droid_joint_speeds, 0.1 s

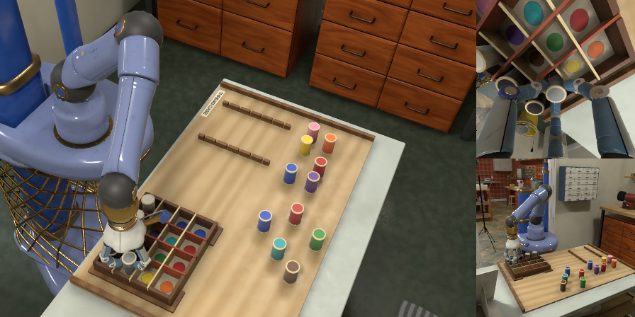R joints 0 40 -56 105 40 57 -4, 400 -294 68, 0 0 -100, 36 -93 0, 30, tips 0 -22 146, 20 12 146, -20 11 146. Torso joints 467. Base. Camera 849 -806 1172, -25 61 -75, 90 43 6

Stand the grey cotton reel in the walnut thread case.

[0.01, 0.01, 0.01, -0.02, 0.00, 0.00, 0.00, 0.77, 0.000, -0.020, 0.001, 0.000, 0.000, 0.000, 0.000, 0.000, 0.000, -0.001, 0.000, 0.000, 0.00]
